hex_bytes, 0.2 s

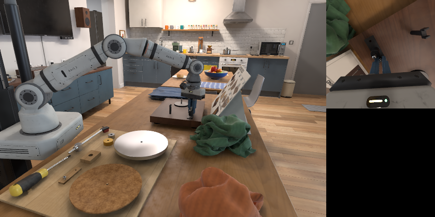R 151 340 941, 0 100 0, -80 0 59, 8. Base. Camera 401, 1 33 94, 100 -2 0

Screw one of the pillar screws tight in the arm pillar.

8008017FA807801B99E38800800800
